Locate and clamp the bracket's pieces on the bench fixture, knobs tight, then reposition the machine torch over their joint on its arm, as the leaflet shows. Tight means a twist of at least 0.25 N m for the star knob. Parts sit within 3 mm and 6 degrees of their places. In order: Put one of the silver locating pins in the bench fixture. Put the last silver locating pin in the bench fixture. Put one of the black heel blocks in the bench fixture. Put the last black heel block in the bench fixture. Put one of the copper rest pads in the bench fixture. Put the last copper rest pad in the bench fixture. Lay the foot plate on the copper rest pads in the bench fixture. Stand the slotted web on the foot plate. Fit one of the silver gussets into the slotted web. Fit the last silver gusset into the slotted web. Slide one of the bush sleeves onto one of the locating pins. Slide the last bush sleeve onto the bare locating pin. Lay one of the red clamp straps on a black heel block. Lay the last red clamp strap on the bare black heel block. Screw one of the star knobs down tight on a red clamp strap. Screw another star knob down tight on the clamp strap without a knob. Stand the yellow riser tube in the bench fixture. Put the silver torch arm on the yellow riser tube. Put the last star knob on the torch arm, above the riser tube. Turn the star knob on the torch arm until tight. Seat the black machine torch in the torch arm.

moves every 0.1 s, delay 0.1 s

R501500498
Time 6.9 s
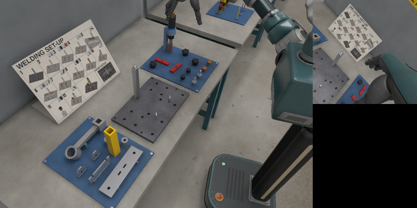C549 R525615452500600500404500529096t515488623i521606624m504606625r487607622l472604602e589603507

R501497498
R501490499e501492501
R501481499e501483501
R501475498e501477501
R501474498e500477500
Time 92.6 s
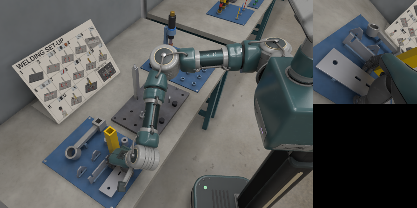C549 R468711351503600508414498550058t515509624i524583625m506583625r490540566l478540559e508631409

Rt500504500i500500501m500501500
Rt499500500i500499500m499500500
Rt500511499i499494499m500495499r500500499l501500499
Rt501521497i499488498m500489498r500500497l501500497
Rt502529494i499485497m500485496
Rm499487497r500500497
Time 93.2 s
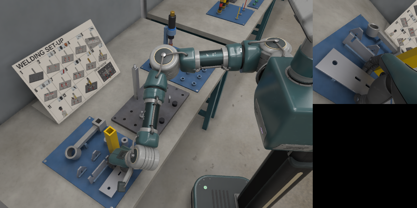C549 R468711351503600508414498550051t515513624i524579625m506580625r490540564l479540558e508631409

Rt502529494i499484498m499485497r500500497l500500498
Rl500500498
Rr500500497l501501498
Rr500500497l501501498
R501500500
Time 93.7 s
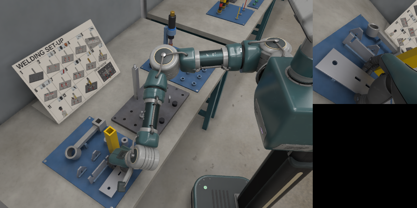C549 R468711351503600508414498550050t515514624i524579625m506579625r490540560l479540554e508631409

Rr500501497l500500498
hold
hold
R501500500t503530493r499501499l500501499
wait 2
R503493501r500502499e499493500
R507486503
R517481507
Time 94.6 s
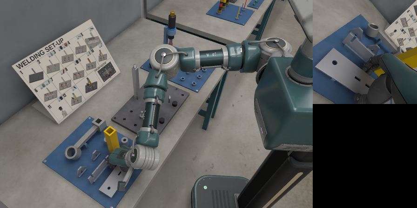C549 R469711352503600508413498550050t516514624i524579626m506579625r490542556l478542551e508630409

R529480512
R538482519500501500500
R542483526e504489529
R543485532e506488533
R542486536e508488534
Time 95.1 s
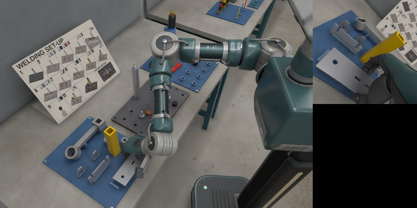C549 R483702360502600508414498551050t516514624i524579626m506579625r490543556l478542551e509624420

R537488539501501499500t501529494m500485496e510491537
R531490543
R525490547e519488546
R521489550500501500500
R515491551e530486550
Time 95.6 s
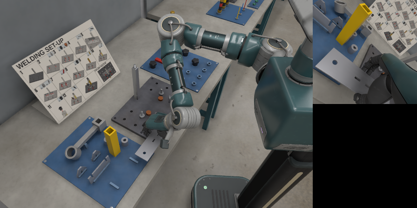C549 R501697381503600508414498551050t516514625i524579626m506579625r490543556l478542551e516619441

R510493551
R504495552501501499500
R499495552
R492496552
R487499550
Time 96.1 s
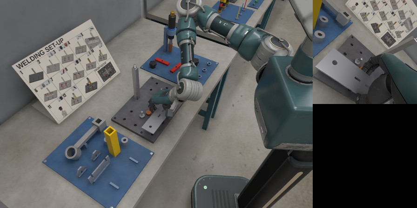C549 R505694409503600508415499553050t515514625i524579626m506579625r490543556l478542551e535614467

R483502547501501500500e544507529
R481503541e536507522
R485507527
R492509513
R498509503e505509504
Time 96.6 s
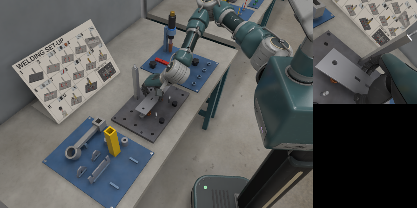C549 R497696432504600508416499554050t515514625i524579626m506579625r490543556l478542551e555616480

R501505500e505512503
R502502499e504507503
R501500499e501502500
R500499498500500501500e501498501
hold
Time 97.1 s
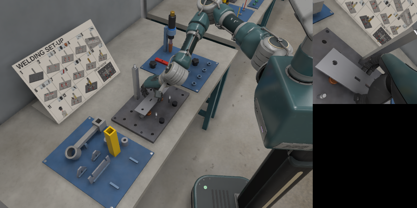C549 R496699433504600509416498554050t515514625i524579626m506579625r490543556l478542551e556620481

hold
R501498499
hold
hold
hold
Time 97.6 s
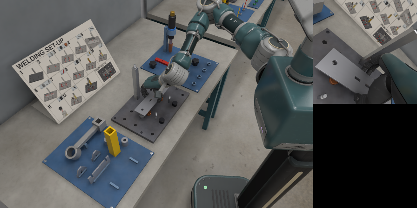C549 R496700433503600509416498553050t515514625i524579626m506579625r490543556l478542551e555619481

R501498498
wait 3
R500498498
R499498497501500499500
R499499498
R500502499
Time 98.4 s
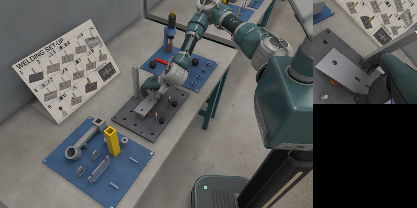C549 R496700432504599509416498554050t515514625i524579626m506579625r490543556l478542551e555619480

R501504500
R501505499
R501504499
R501503499
R500503499
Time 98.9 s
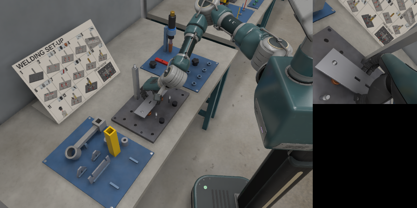C549 R496703432504599509416498553050t515514625i524579626m506579625r490543556l478542551e553620480

R500504498
R501504498
R501503498
R501504499
R501504499
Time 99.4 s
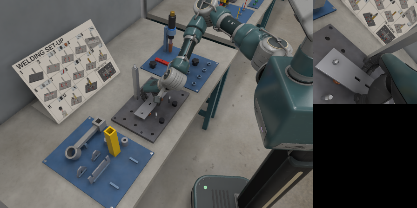C549 R495705432504599509416498554050t515514625i524579626m506579625r490543556l478542551e553622479

R501504498
R501503498
hold
hold
Rt503530493i498484497
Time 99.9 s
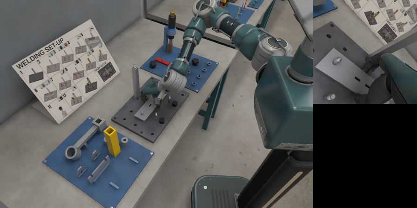C549 R496708432504599509416498554050t515514625i524579626m506579625r490543556l478542551e552623479

hold
R501499499
R501500499t501515498i499492499m500492498
Rt499500500i501500500m500499500
Rt500499500i500501500m500501500
Rt500499500i500502500m500502500
Rt500499500i500502500m500502500
Rt500498500i500503500m500503500
Rt500492500i500507500m500507500r500499504l500499502
Rt500490500i500511500m500511500l500498505
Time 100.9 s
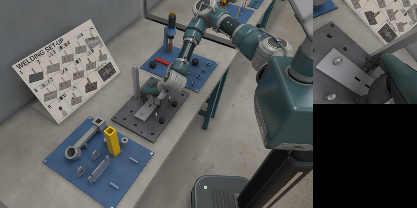C549 R496708432504599509416498553057t515511625i524582626m506582626r490543556l478542551e552623479

Ri500508500m500508500r500498507l500499504
Rt500497500
Rr500501503l500500502
Rr500500502
R501494499r500500502l500500502
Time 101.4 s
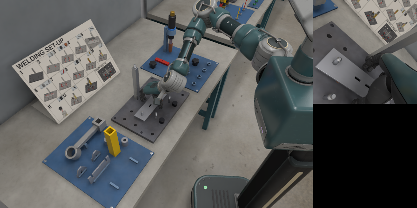C549 R496708432504599509416498553076t515501625i524592626m506592626r490541563l478540556e552623479

R502486498l500500502
R499477492
R493471482r500499501
R486469472499500500500l501499501e478485486
R480468465e470482480
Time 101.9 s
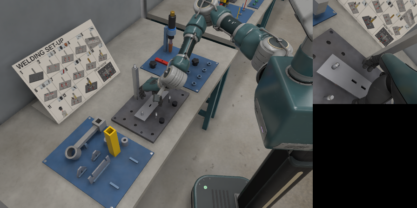C549 R495700429504600509416498554075t515502625i524592626m506592626r490541565l478540559e551620479

R476469461499500500500
R476470459499500501500
R476472458499500501500
R475475456499500501500e468488467
R475477455498500501500e470489465
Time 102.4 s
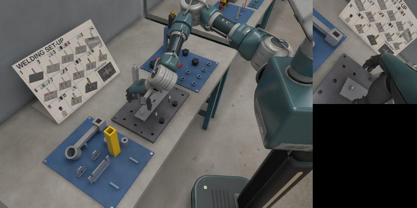C549 R482684410503600507416499554075t515502625i524592626m506592626r490540566l479539559e534613466

R475478455e473488464
R476480455
R475483452499500501500
R474488451498500501500
R472493451e479501455
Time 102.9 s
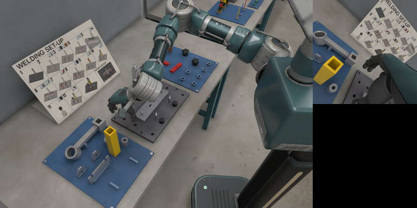C549 R469674386502600505416499554075t515502625i524592626m506592626r490540566l479539559e519608445

R472500451499500501500e481503452
R472508450498500501500e483509450
R474520454
R477532460499499502500
R483541470499499502500
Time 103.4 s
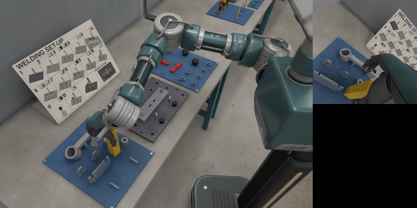C549 R453676361502600502416501554075t515502625i524592626m506592626r490540566l479539559e510611420

R490546481498500502500
R496543490e499524484
R499534496
R500520497
R501509499
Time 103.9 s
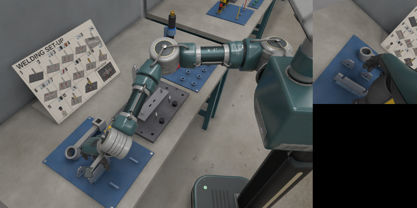C549 R448696351501600501416500554075t515502625i524592626m506592626r490540566l479539559e508624408

hold
hold
R501500500
hold
hold
R501500500
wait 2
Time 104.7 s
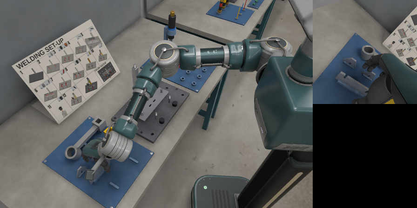C549 R448699351500600500416500554075t515502625i524592626m506592626r490540566l479539559e508626407

hold
R501506499t500504500i500496500m500495500
R501513498499500500500t500510500i500490500m500489500
R501517498t500511500i500489500m500488500
R501515499t500510500i500489500m500488500
R501509499t500509500i500488500m500487500
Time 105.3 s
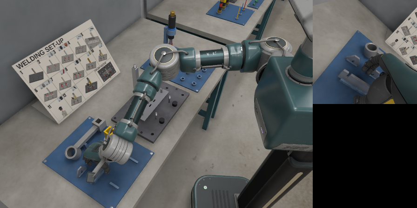C549 R448704351500600500416501554055t515511625i524582626m506581626r490540566l479539559e508629407

Rt500509500i500488500m500488500
Rt500509500i500494500m500494500
Rt500502500
Rt501507499i499494499m500495499r500500499l500500499
Rt500502500i500497500m500499500r499500500l501500500
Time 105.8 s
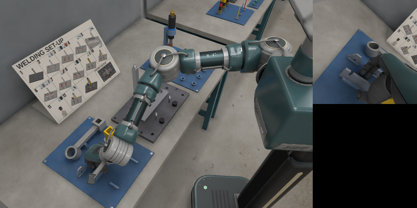C549 R448706351500600499416501554033t515521625i524570626m506569626r490540566l479539559e508630406

Rt500504499i500497499m500497499l501500500
R501498500t501513497i500494499m500495498r500501498l500500499
Rt500502500i500501500m500501500r501500500l500500501
Rr500500501l500500501
R501500499l500500501
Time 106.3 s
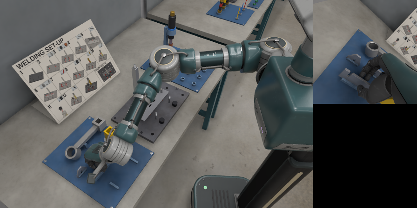C549 R448706351500600500416500554019t516530623i524565625m506565625r490540565l479539559e508630407

hold
Rt500505500i500496500m500495500
hold
Rt500505500i500495500m500495500
Rt500504500i500495500m500495500
Rt500504500i500495500m500495500
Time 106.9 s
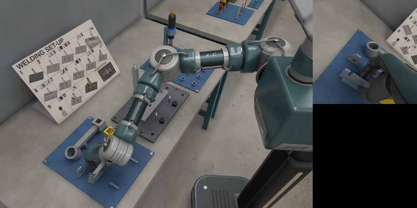C549 R448706351500600499416500554016t515532624i524563625m506562625r490540566l478539560e508630406

Rt500504500i500495500m500495500
Rt500504500i500495500m500495500
Rt500504500i500495500m500495500
Rt500504500i500495500m500494500
Rt499500500i500495500m500499500
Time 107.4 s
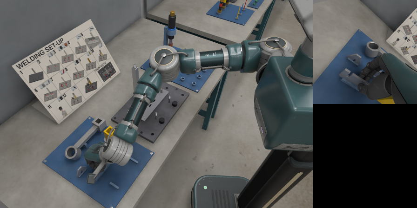C549 R448706351500600499416500554004t515537624i524556626m507555626r490540566l478539560e508630406

Rt500508498i499497499m499497498r500500499l500500499
Rt501516494i498495497m499494496r500500497l501500497
Rt502522491i498493496m499491495
Rt502520492i498492496r500500497l501501497
Ri498490496m499489495r500500497l501501497
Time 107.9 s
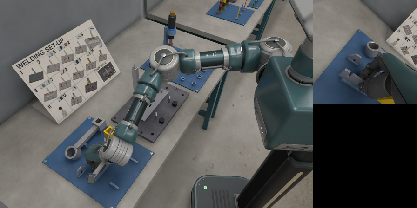C549 R448706351500600499416501554000t515539624i523554625m506554625r490540564l479539558e508630406

R501495499
R501487499r500500497l500500498
R500479499r500501497l500500498
R501476499
R501470500r500501497l500501498e499483504
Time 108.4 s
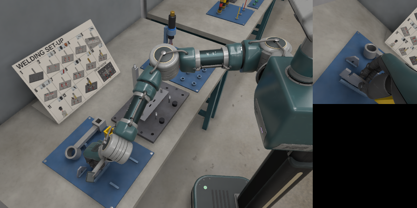C549 R447702351500600500416500554000t515539624i524554625m505553626r490540560l479540554e508628407

R502463502e499477506
R501454505e500472508
R498447509r500501499l500501499
R494443513
R491444517
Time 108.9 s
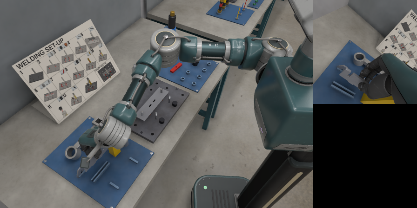C549 R447681353500600499416500554000t515539624i524554625m505553626r490541557l478541552e508616412

R488446521r500501499e505474513
R486449526e506475514
R487451530e507477516
R488453533e508480518
R489455535e508483518
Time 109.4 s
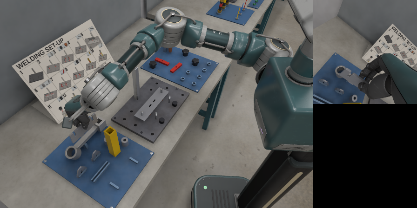C549 R441654365500600499416501554000t515539624i524554625m505553626r490542556l478542551e511602420

R489457538e509484519
R491462542e510486521
R493466545501500501500e511489523
R497471547e513491526
R502475549
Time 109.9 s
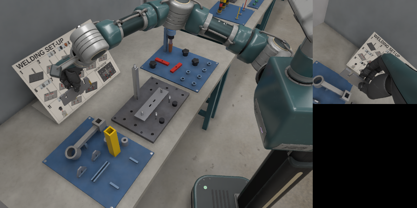C549 R435633386500600500416500554000t515539624i524554625m505553626r490542556l478542551e516594432

R510480550
R519485551
R528494548
R536504542e531505545
R541512535
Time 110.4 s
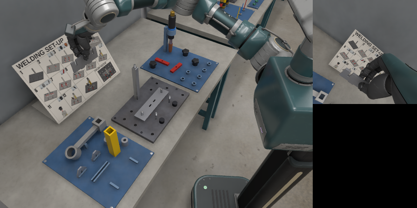C549 R442625413499600500416499554000t515539624i524554625m505553626r490542556l478542551e527593451

R544518529
R546525523
R547529518
R546532513e533517528
R543535510e532516524
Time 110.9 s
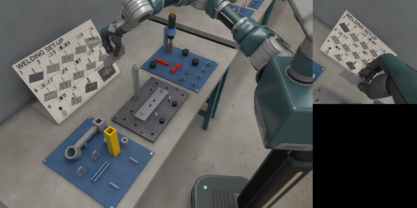C549 R464636428499600500416499554000t515539624i524554625m505553626r490542556l478542551e545600472

R540539507
R537542507
R534545506
R532549503
R528551499
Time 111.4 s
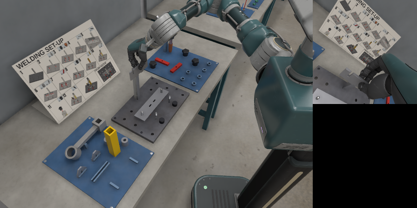C549 R484657433499600500416499554000t515539624i524554625m505553626r490542556l478542551e561610483

R524551497500500499500e511515505
R518551497e506514503
R514551499e503515502
R509546500e499514500
R505535499e497510498
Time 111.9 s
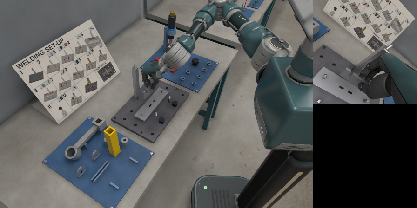C549 R495684433500600500416500554000t515539624i524554625m505553626r490542556l478542551e565619485

R501523497e496507499
R500512497e497504499
R500505498
R501502499
R501501499t501519492i498489496m500489494
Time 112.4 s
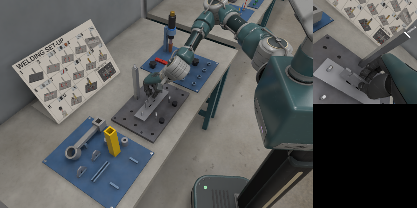C549 R496696432500600500416500554000t515539624i524554625m505553626r490542556l478542551e563622484

hold
hold
hold
hold
hold
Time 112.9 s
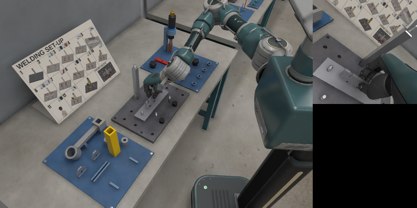C549 R496697432500600500416500554000t515538624i524553625m506553626r490542556l478542551e563622484

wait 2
R500500498501500502500
R500501497503499504500
R501503497503499504500
R501502498
R501503499
R501503500
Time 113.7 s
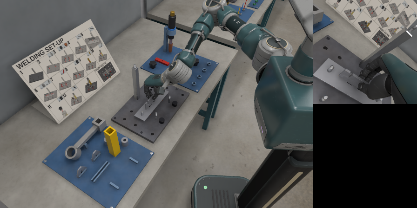C549 R496698432496600503415495553000t515538624i524553625m506553626r490542556l478542551e562623484

R501503500
R501502499
R500501499
R500501499
hold
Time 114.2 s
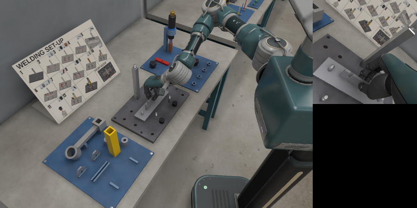C549 R496699432495600503415495553000t515538624i524553625m506553625r490542556l478542551e561624483

hold
hold
R502499499501500501500
R502497499
R501495499501501501500
R500495499501501501500
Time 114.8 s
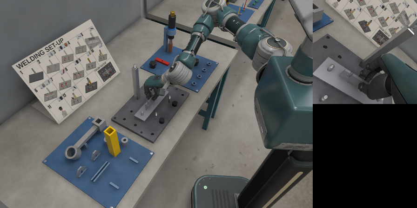C549 R496699432495600504415494553000t515538624i524553625m506553625r490542556l478542551e561624483

R501498498
R501501499
R501503500
R501503500t502520492i496489495m500490494
R501503499
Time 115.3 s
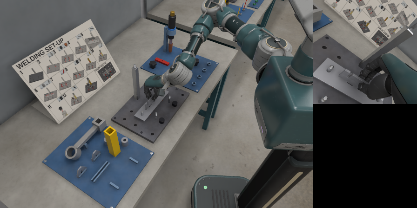C549 R496699432494600505416493554000t515538624i524553625m506553625r490542556l478542551e561624483

R501502498
Ri498490496m499491496
hold
hold
Rt501510497i499495498m499495498
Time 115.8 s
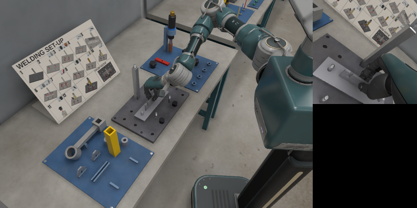C549 R496700432494600505416493554000t515539624i522553625m507553626r490542556l478542551e561625483

Rt500499500i500499500m500500499
Ri500501500m500501500
Rt500499500i500502500m500502500
R501500499t500499500i500502500m500502500
Rt500498500i500503500m500503500
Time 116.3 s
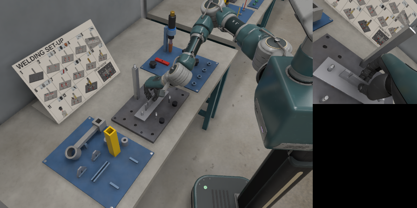C549 R496700432494600505416493554004t515536625i522555626m507555626r490542556l478542551e561625483

Rt500492500i500508500m500509500r500500503l501498502
Rt500490500i501511500m500511500r500499504l501498503
Rt500493500r500497504l500498506
Rr500499505l500499505
hold
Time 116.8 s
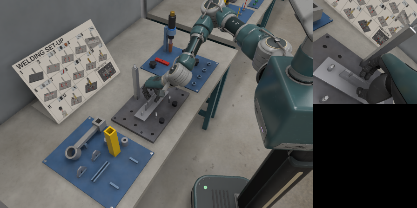C549 R496700432494600504416493554025t514527625i523566626m507567626r490540560l478539556e561625483

Rr500500504
Rm499500500l501500502
hold
R500495499r500500502
R500486498
R497477493
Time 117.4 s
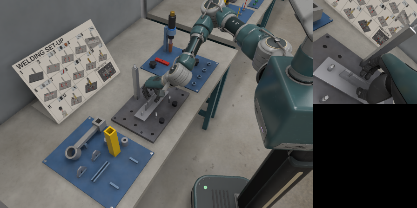C549 R496700432494600504416493554026t515527625i523567626m506567626r490540565l479539559e561625483

R491472485e487489495
R483470475e474487489
R476471468500500499500e465486482
R471472463
R469474459
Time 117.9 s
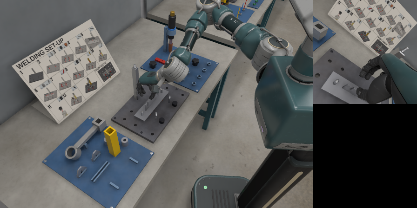C549 R489686423495600504416493554026t515527625i523567626m506567626r490540566l479539560e551619479

R469477457499500500500
R469481457499500499500e462489466
R468484458e464489463
R468486457
R468488456499500500500
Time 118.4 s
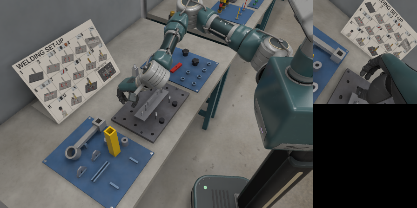C549 R472675402496600503416495554026t515527625i523567626m506567626r490540566l479539560e530614461

R467490457
R467491457e475498457
R467493456499499500500e477496453
R468496456
R468500456499500500500
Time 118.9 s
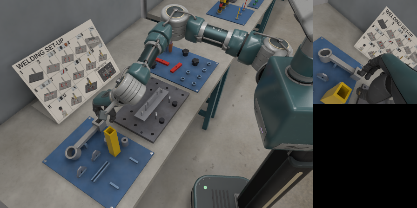C549 R454671380498600502416497554026t515527625i523567626m506567626r490540566l479539560e515612439

R469507456
R469515457500500500500
R471525460
R474533465499500500500
R479540473e501535457
